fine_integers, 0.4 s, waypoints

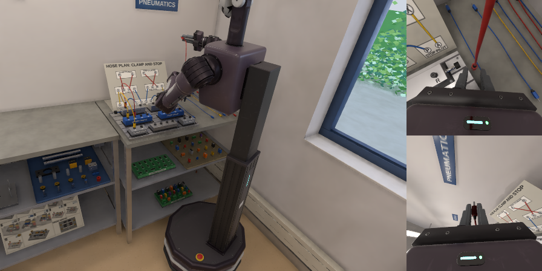R 553 -305 1305, 97 24 0, 7 -30 -95, 13. L 489 -258 930, 33 -47 -82, -82 -57 0, 28. Base. Camera -458 1032 1612, 43 -75 -51, -82 -56 14
55257,-30502,130471,-15116,8359,-12629,1261,48902,-25824,92970,24439,-12722,7729,2843,0,0,0

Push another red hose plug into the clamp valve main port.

55239,-30504,130489,-15113,8359,-12622,0,49537,-26536,92966,24469,-12701,7719,43,3,0,3
